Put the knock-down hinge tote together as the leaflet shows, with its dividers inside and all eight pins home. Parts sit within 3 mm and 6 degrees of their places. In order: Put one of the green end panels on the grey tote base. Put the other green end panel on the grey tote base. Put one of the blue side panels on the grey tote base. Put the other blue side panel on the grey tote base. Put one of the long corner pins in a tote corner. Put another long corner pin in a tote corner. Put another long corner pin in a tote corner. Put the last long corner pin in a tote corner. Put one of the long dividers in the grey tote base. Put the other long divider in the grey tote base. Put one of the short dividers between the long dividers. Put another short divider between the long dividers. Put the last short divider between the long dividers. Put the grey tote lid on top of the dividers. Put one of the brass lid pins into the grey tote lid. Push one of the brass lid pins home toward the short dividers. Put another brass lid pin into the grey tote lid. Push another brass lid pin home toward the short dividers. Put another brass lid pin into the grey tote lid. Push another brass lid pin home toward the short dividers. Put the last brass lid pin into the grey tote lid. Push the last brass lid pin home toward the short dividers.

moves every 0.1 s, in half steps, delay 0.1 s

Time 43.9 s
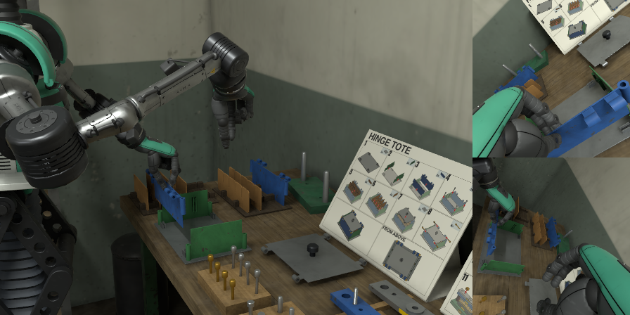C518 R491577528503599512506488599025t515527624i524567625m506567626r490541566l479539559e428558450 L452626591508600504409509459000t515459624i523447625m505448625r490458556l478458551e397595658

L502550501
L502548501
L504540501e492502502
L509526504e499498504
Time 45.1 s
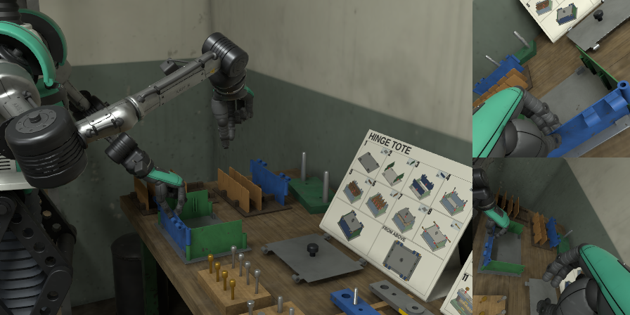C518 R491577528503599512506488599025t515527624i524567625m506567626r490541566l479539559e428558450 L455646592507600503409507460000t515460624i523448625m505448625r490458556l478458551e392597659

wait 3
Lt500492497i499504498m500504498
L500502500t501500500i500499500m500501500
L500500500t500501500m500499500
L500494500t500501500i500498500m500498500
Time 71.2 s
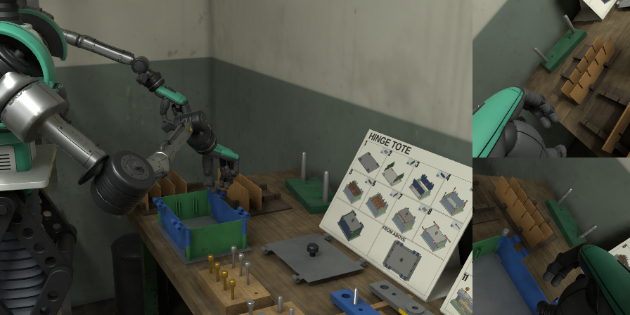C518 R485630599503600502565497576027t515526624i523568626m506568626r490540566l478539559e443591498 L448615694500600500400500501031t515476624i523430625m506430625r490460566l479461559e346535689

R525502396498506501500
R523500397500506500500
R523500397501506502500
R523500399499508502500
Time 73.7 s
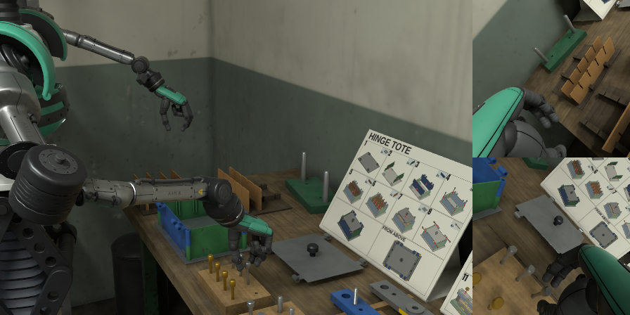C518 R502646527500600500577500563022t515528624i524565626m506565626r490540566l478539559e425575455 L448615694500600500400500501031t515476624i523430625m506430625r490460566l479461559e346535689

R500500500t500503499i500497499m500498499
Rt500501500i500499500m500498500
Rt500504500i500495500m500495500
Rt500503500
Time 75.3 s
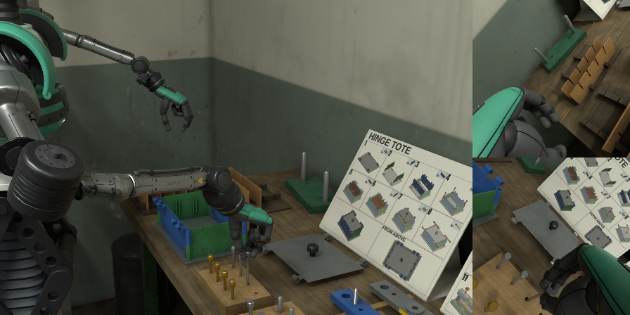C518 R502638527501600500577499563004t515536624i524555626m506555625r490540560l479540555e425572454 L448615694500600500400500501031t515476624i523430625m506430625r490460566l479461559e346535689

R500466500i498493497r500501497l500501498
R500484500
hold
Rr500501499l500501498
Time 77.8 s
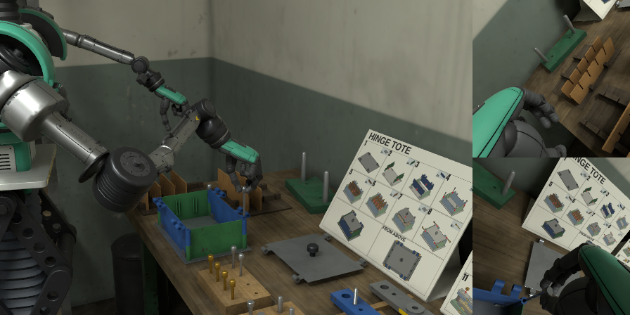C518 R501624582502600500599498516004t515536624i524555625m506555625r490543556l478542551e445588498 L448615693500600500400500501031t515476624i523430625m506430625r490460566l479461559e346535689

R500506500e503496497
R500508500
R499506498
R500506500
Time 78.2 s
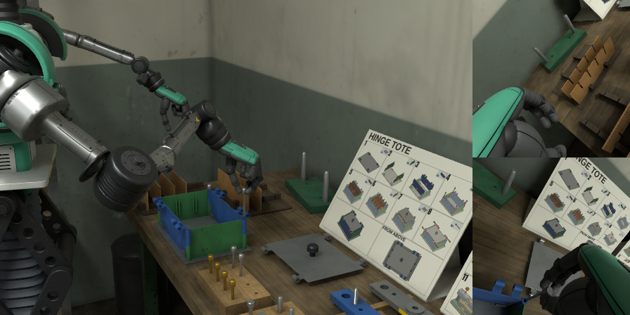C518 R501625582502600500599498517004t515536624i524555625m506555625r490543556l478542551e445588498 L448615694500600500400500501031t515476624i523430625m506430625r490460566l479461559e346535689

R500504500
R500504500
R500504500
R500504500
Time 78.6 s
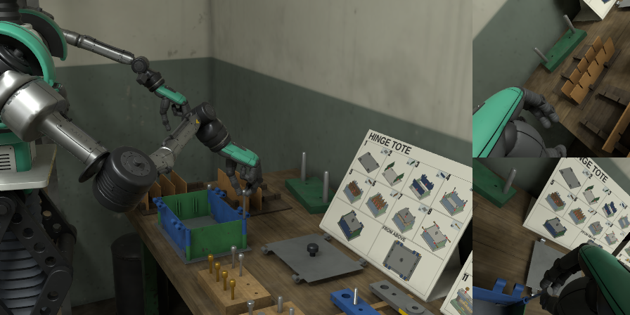C518 R501626582502600500599498517004t515536624i524555625m506555625r490543556l478542551e445588498 L448615694500600500400500501031t515476624i523430625m506430625r490460566l479461559e346535689

R500504500
hold
hold
hold
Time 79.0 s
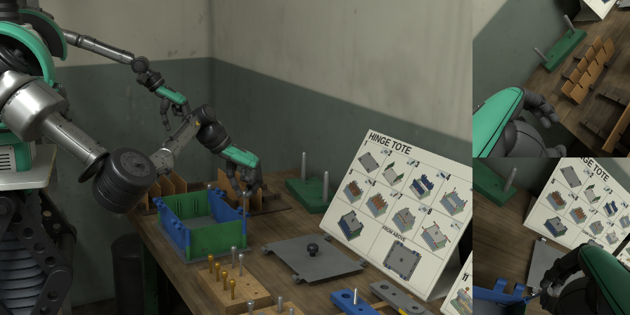C518 R501627582502600500599498517004t515536624i524555625m506555625r490543556l478542551e445588498 L448615694500600500400500501031t515476624i523430625m506430625r490460566l479461559e346535689

R500514500
R500528500
R500534500
R500534500
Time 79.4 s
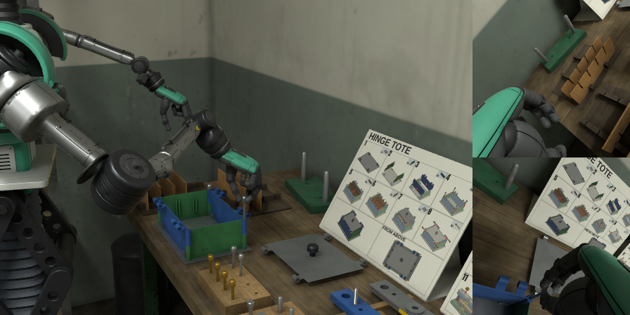C518 R501631582502600500599498517004t515536624i524555625m506555625r490543556l478542551e444589498 L448615694500600500400500501031t515476624i523430625m506430625r490460566l479461559e346535689

R498536501
R498534501
R500530500
R500526500t501510497i499495498m500495498
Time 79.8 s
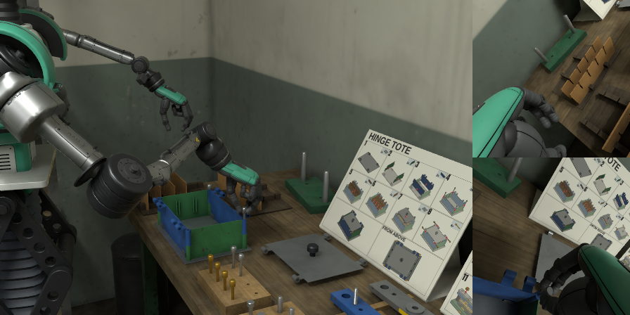C518 R501639582502600500599498517004t515536624i524555625m506555625r490543556l478542551e442591499 L448615694500600500400500501031t515476624i523430625m506430625r490460566l479461559e346535689

R500516500t500503499i500498499m500498499
R500506500t500499500i500501500m500501500
Rt500499500i500501500m500501500
R500500500t500499500i500503500m500502500
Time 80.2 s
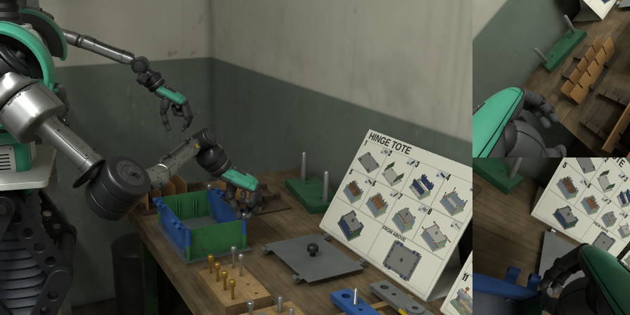C518 R501642582502600500599498517006t515535624i524555625m506556625r490543556l478542551e441593499 L448615694500600500400500501031t515476624i523430625m506430625r490460566l479461559e346535689

Rt500498500i500503500m500503500
Rt500494500i500508500m500508500r500499501l500499501
Rt501494500i500510500r500499502
Rt501496500r500498506l501498505
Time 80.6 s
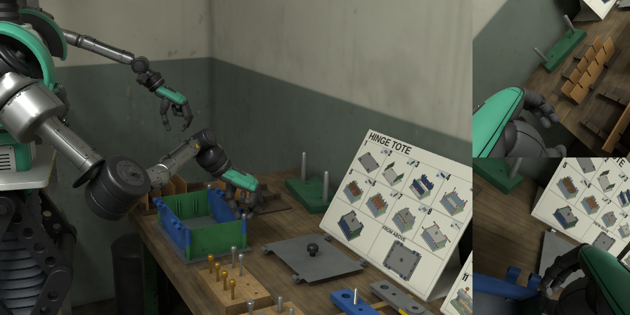C518 R501642582502600500599498517015t514531624i524561625m506562625r490543556l478542551e441593499 L448615694500600500400500501031t515476624i523430625m506430625r490460566l479461559e346535689

R499494498t500499500i500503500r500499504l501499503
R499470496i500499500r500497504l501499506
R501446487500498500500t500497500i500501500m500503500r500499505e511482480
R499446455500486500500l500499504e506474443
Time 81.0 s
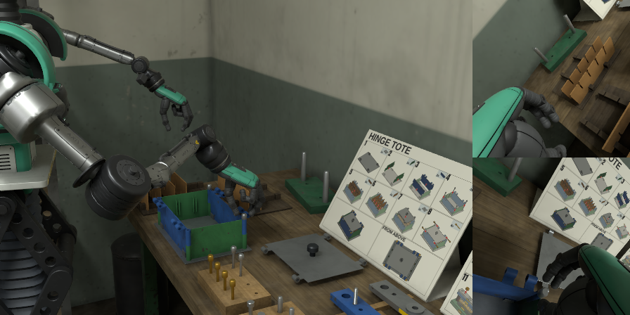C518 R501637581503600500599497517022t515528624i524566625m506565625r490540562l479540556e442592498 L448615694500600500400500501031t515476624i523430625m506430625r490460566l479461559e346535689

R495462419501474502500r500501503l500500502e491470403
R494480396501466502500l500500501
R494494388501464502500r500500501
R491502387499464502500
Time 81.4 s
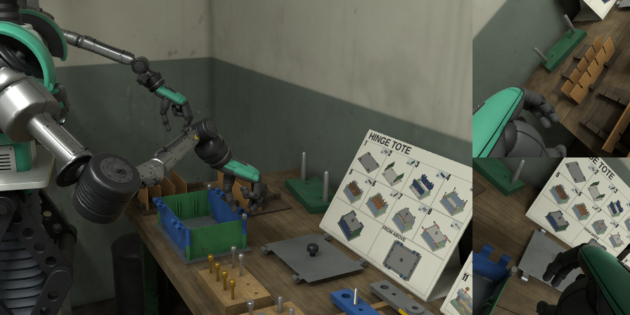C518 R500631564502600500593498535027t515526624i524567625m506568625r490540566l478539559e440586481 L448615694500600500400500501031t515476624i523430625m506430625r490460566l479461559e346535689

R492506389499464504500
R492520399501466504500
R494536415501472502500
R497542443501482502500
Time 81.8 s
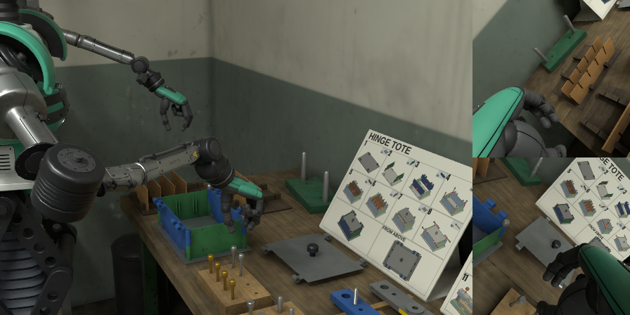C518 R498633542500600500582499558027t515526624i524567625m506568625r490540566l478539559e431576460 L448615694500600500400500501031t515476624i523430625m506430625r490460566l479461559e346535689

R499538471501490502500
R499522490
R501508498500498500500
hold
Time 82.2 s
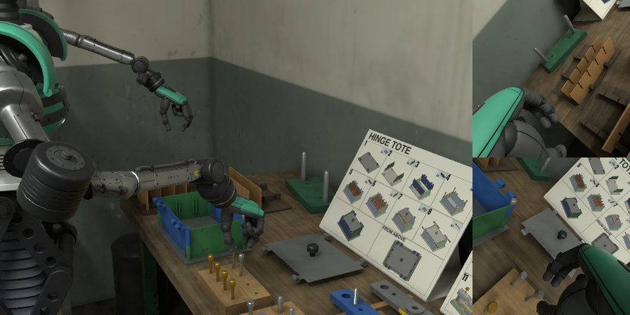C518 R498640536500600501577500563027t515526624i524567625m506568625r490540566l478539559e428573456 L448615694500600500400500501031t515476624i523430625m506430625r490460566l479461559e346535689

hold
R500512500
R500526500
R501530502
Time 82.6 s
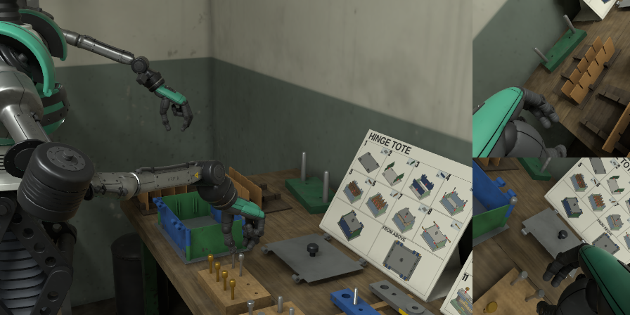C518 R498642536500600501577500563027t515526624i524567625m506568625r490540566l478539559e428574456 L448615694500600500400500501031t515476624i523430625m506430625r490460566l479461559e346535689

R501524502t500502500i500498500m500497500
R500514500t500504500i500496500m500495500
R500506500m500495500
R500502500t500504500i500496500m500496499
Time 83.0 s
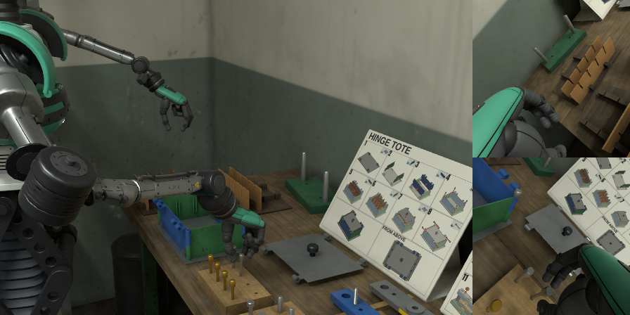C518 R499646537500600501577500563022t515528624i524565625m506564626r490540566l478539559e428576458 L448615694500600500400500501031t515476624i523430625m506430625r490460566l479461559e346535689

Rt500504500i500497500
Ri500496500m500496500
Rt500503500i500496500m500496500
Rt500503500i500496500m500496500
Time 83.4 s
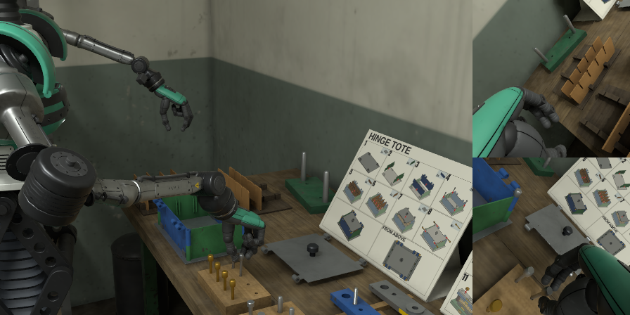C518 R499646537500600501577500563013t515532624i524561625m506560625r490540566l478539559e428576458 L448615694500600500400500501031t515476624i523430625m506430625r490460566l479461559e346535689

Rt500504500i500496500m500495500
Ri500495500
Rt500499500i500495500m500496500
Rt500502499i499499499m500499499
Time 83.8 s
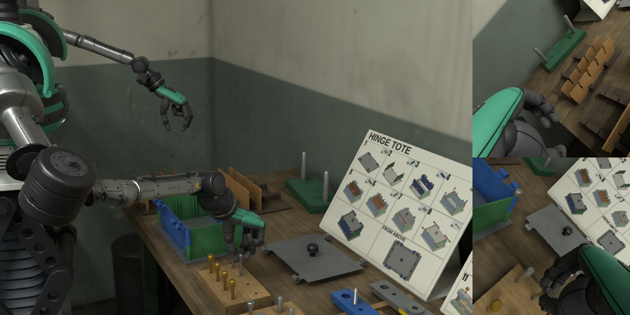C518 R498646537500600501577500563007t515534625i524556626m506556626r490540566l478539559e428576458 L448615694500600500400500501031t515476624i523430625m506430625r490460566l479461559e346535689

Rt500509497i499498498m500498498r500500499l501500499
Rt501515495i499497498m500496497r500500497l501500497
Rt501515495i499495498m500494497
R500498500t501513496i499494498r500500497
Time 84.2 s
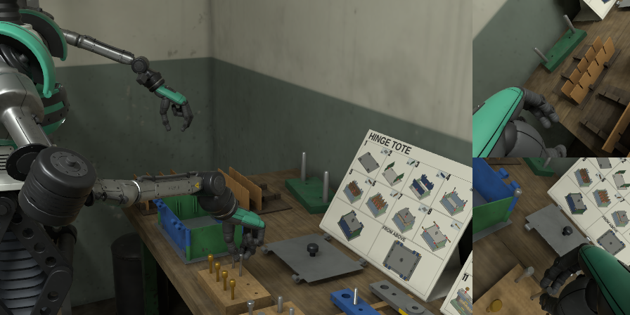C518 R499646537500600501577500563005t515536623i524556625m506555625r490540564l479540558e428576458 L448615694500600500400500501031t515476624i523430625m506430625r490460566l479461559e346535689

R500490500r500500497l501500498
R500476500l501500498
R500458500r500500497l500500498
R500444500r500500497l500500498e506474490
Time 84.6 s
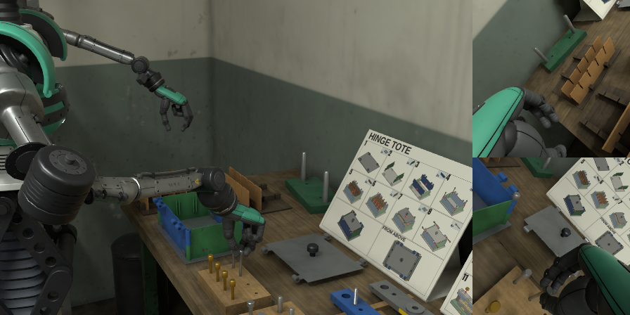C518 R498643537500600501577500563004t515537624i524556625m506555625r490540561l479540555e428575457 L448615694500600500400500501031t515476624i523430625m506430625r490460566l479461559e346535689

R498446501
R498456501r500501498l500501498
R500476500
R500490500
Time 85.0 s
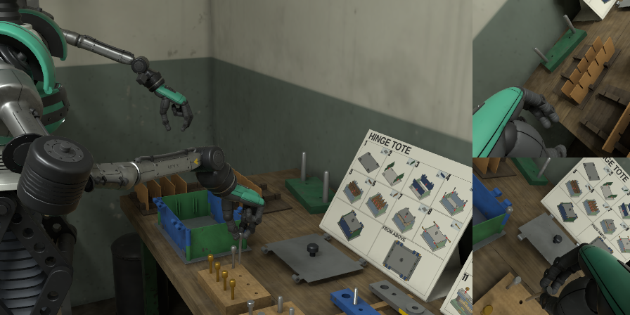C518 R498633537500600501577499563004t515537624i524556625m506555625r490540558l479540553e428571455 L448615694500600500400500501031t515476624i523430625m506430625r490460566l479461559e346535689

Rr500501499l500501499
hold
R500496500
R500472500t502512496r500501499l500501499
R499446504
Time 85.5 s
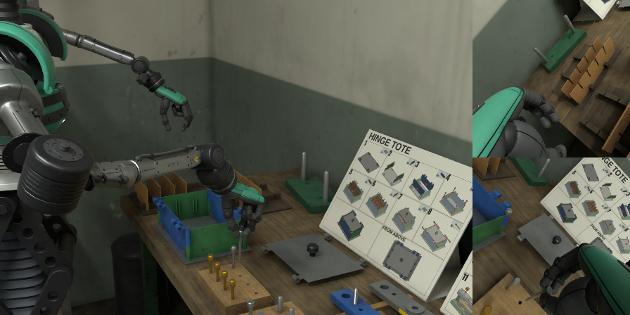C518 R498632537500600501577500563004t515537624i524556625m506555625r490541557l478541552e428570455 L448615694500600500400500501031t515476624i523430625m506430625r490460566l479461559e346535689

R484438525
R467448548500502500500r499501499
R452470570499504498500
R444490585
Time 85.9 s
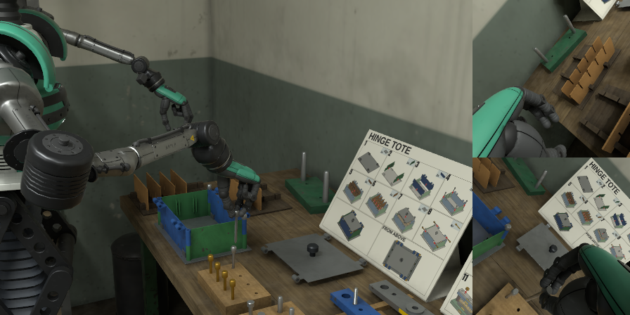C518 R495621542500600501578499563004t516537624i524556625m506555625r490542556l478542551e429569455 L448615693500600500400500501031t515476624i523430625m506430625r490460566l479461559e346535689

R441500590500504500500
R440502588500504500500
R440502588e528540559
R440502586499504498500e527538565
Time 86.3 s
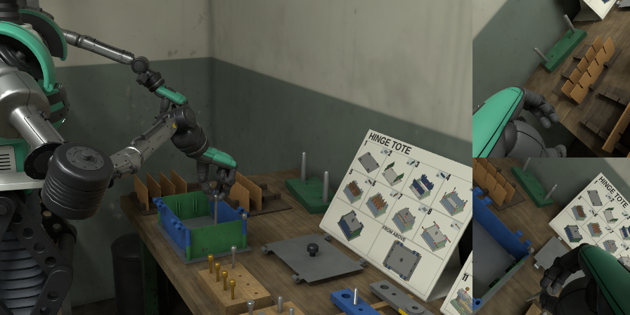C518 R483620560501600501580499560004t516537624i524556625m506555625r490543556l478542551e434577464 L448615694500600500400500501031t515476624i523430625m506430625r490460566l479461559e346535689

R440500586e525540572
R440500588501504498500e523542579
R441500590e518540586
R441500590500504500500e514536593
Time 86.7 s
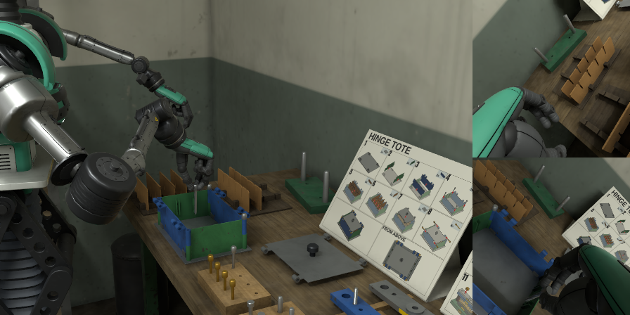C518 R470620579502600501581498558004t516537624i524556625m506555625r490543556l478542551e440586480 L448615694500600500400500501031t515476624i523430625m506430625r490460566l479461559e346535689

R440500588500504500500e511530596
R440498588e505524598
R442498587501504498500e499520599
R442496587e493514599
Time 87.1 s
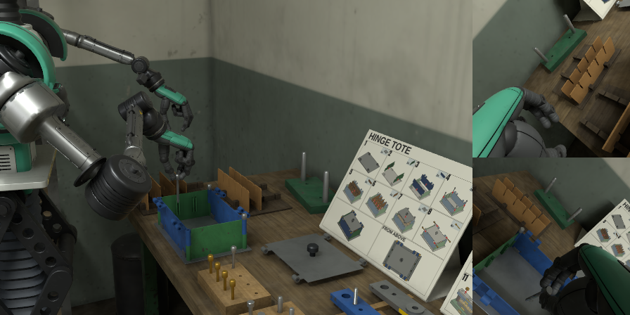C518 R457620598502600501583497556004t516537624i524556625m506555625r490543556l478542551e442592500 L448615694500600500400500501031t515476624i523430625m506430625r490460566l479461559e346535689

R445500583501504498500e489510594
R451504573
R465514548
R481520523
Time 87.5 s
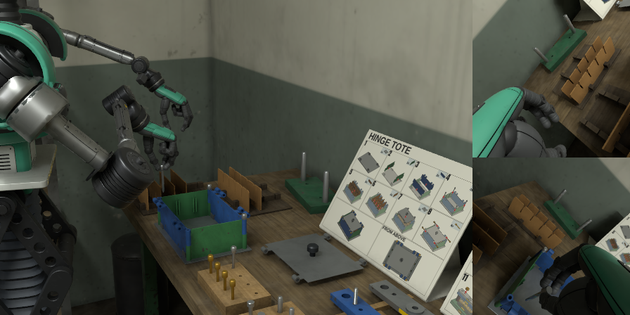C518 R445620615504600501584496554004t516537624i524556625m506555625r490543556l478542551e440595520 L448615694500600500400500501031t515476624i523430625m506430625r490460566l479461559e346535689

R494514508
R498506501
hold
R499500498500502500500t500511496r500501500
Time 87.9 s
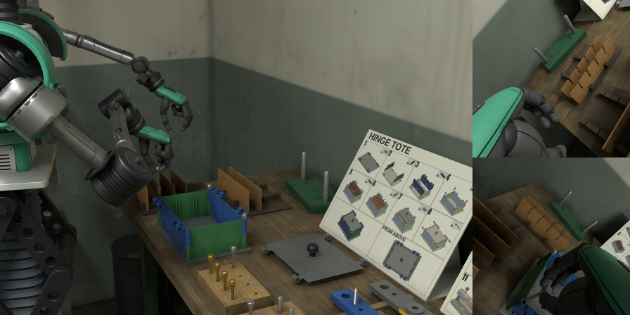C518 R443623618504600502584496554004t516537624i524556625m506555625r490543556l478542551e438596523 L448615694500600500400500501031t515476624i523430625m506430625r490460566l479461559e346535689

hold
hold
hold
R501502498
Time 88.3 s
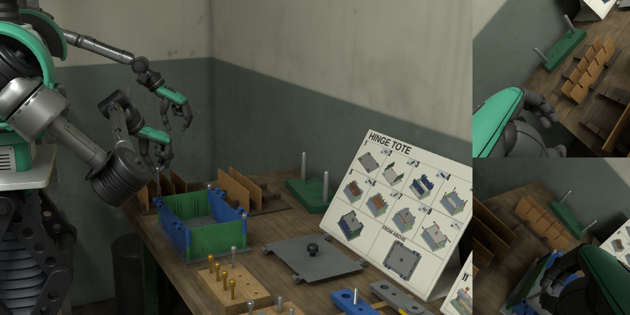C518 R443623618504600502585496553004t516537624i524556625m506555625r490543556l478542551e438596523 L448615694500600500400500501031t515476624i523430625m506430625r490460566l479461559e346535689

R501506498
R499508498
R499508498
R499506498
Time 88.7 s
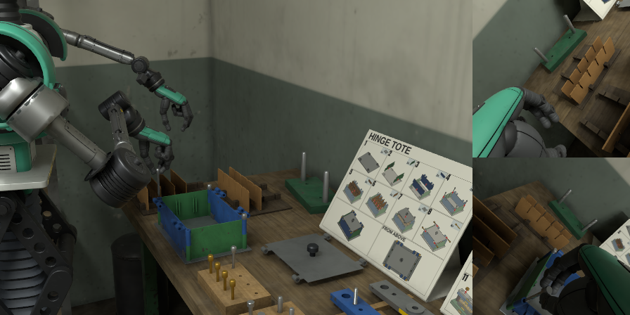C518 R443625618504600502585496553004t516537624i524556625m506555625r490543556l478542551e438596523 L448615694500600500400500501031t515476624i523430625m506430625r490460566l479461559e346535689

R500504500
R500504500
R500504500
R499504498
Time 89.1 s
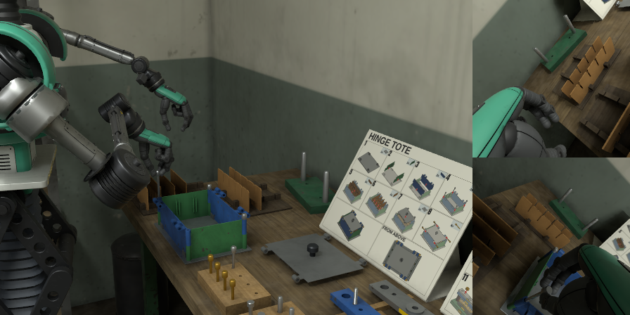C518 R443626618504600502585496553004t516537624i524556625m506555625r490543556l478542551e437597522 L448615694500600500400500501031t515476624i523430625m506430625r490460566l479461559e346535689

R500504500
R500502500
hold
hold
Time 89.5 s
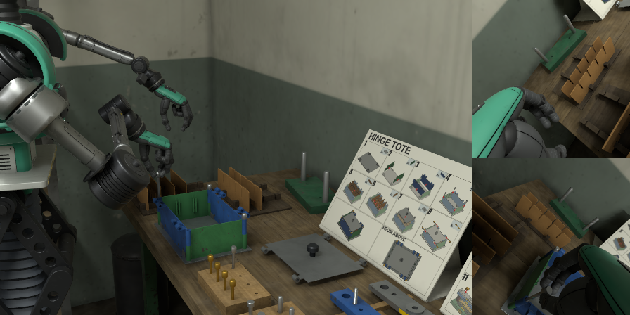C518 R443627618504600502585496553004t516537624i524556625m506555625r490543556l478542551e437597522 L448615694500600500400500501031t515476624i523430625m506430625r490460566l479461559e346535689

R500512500
R500528500
R500536500
R500534500
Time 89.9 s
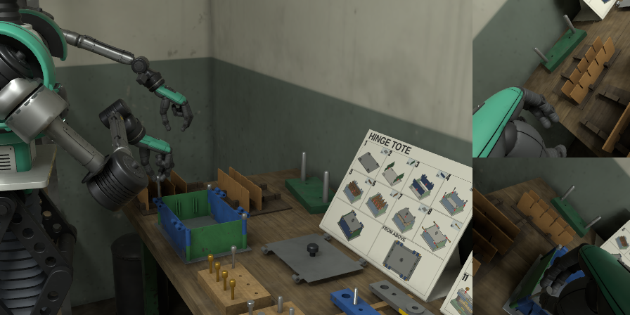C518 R443631618504600501585496553004t516537624i524556625m506555625r490543556l478542551e436597521 L448615694500600500400500501031t515476624i523430625m506430625r490460566l479461559e346535689

R499534498
R499534498e498502492
R500532500
R500526500t500508497i498495498m500496498
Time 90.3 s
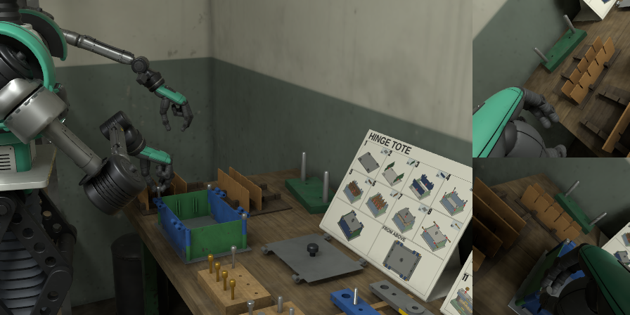C518 R443638618504600501585496553004t516537624i524556625m506555625r490543556l478542551e435599520 L448615694500600500400500501031t515476624i523430625m506430625r490460566l479461559e346535689

R499516498t500503499i499498499m500499499
R499508498t500499500i500501500m500501500
Rt500499500i501501500m500501500
Rt500498500i500502500m500502500
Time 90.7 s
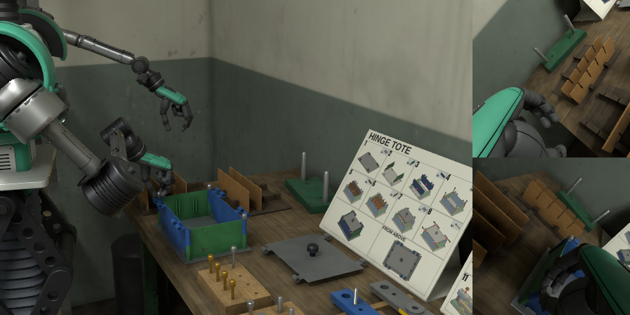C518 R443641618504600501585496553006t516535624i524557625m506556625r490543556l478542551e434599520 L448615694500600500400500501031t515476624i523430625m506430625r490460566l479461559e346535689

Rt500498500i500502500m500502500
Rt500495500i500506500m500507500r500499501l500499501
Ri500506500m500507500r500500503l501498504
Rr500499505l500499503
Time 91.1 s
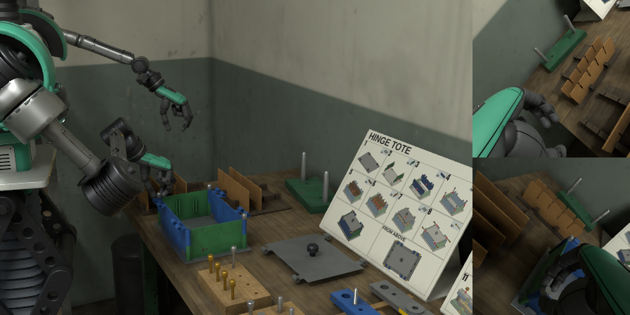C518 R443641618504600502585496553014t516532624i525561625m506561625r490543556l478542551e434599520 L448615694500600500400500501031t515476624i523430625m506430625r490460566l479461559e346535689

R500494500i499502500r500497505l501498505
R499472498r500498505l500500503
R506448492t499496500i499503500m500503500r500499504l500500503
R524448467500498500500r500501503l500500502
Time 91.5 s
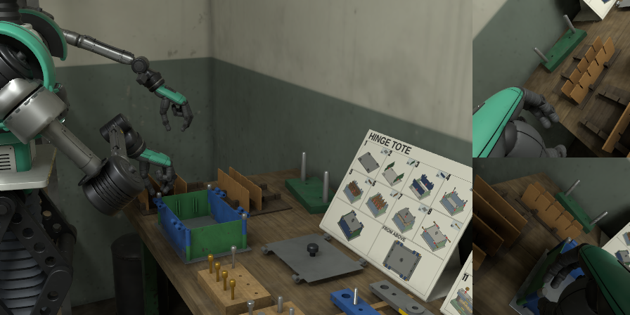C518 R443637618504600502585496553020t516530624i524565625m506565625r490540563l478540557e435599520 L448615694500600500400500501031t515476624i523430625m506430625r490460566l479461559e346535689

R544460439500496500500r500500502
R555478419498496501500r500500502e525478415
R560492412499496502500l501500501e519476406
R562500412499496502500e510474402
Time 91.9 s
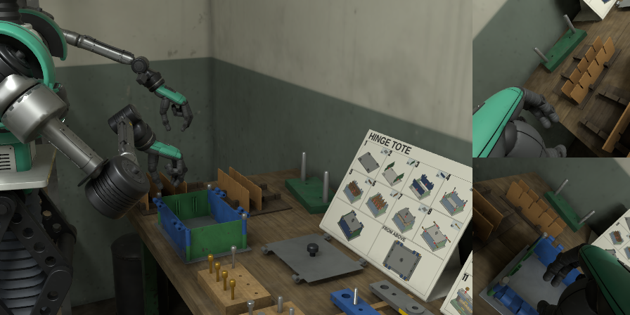C518 R452630604504600501583496555026t515526624i523567625m506567625r490540566l478540558e439596508 L448615694500600500400500501031t515476624i523430625m506430625r490460566l479461559e346535689

R562502412499496502500e502472404
R562500414l500499501e499466407
R562500412501496502500
R562500412501496502500
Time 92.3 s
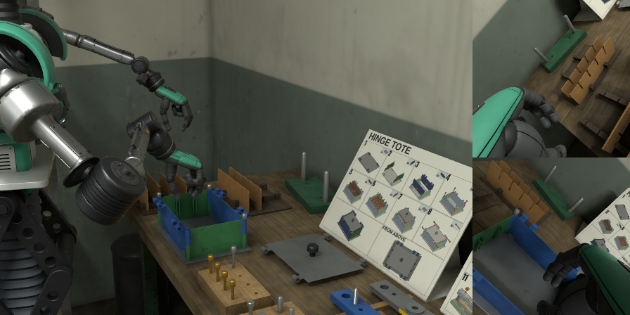C518 R466630586503600501582497557026t515526624i523568625m506567625r490541566l479539559e440590488 L448615694500600500400500501031t515476624i523430625m506430625r490460566l479461559e346535689

R562500412499496502500
R562500412498496501500
R560500412500496500500
R560502414501496502500
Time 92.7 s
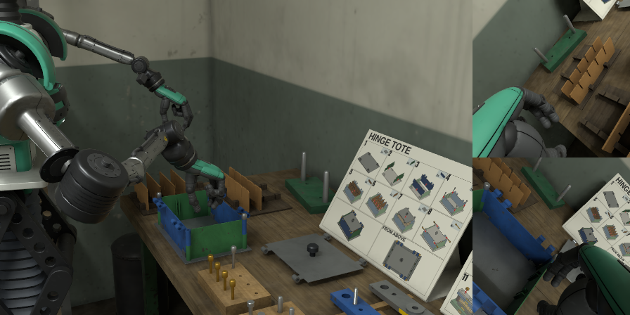C518 R479630567502600501580498560026t515526624i523568625m506567625r490541566l478539560e437581471 L448615693500600500400500501031t515476624i523430625m506430625r490460566l479461559e346535689

R559506416499496502500
R555522424e487466464
R545536436500498500500
R531540459500496500500
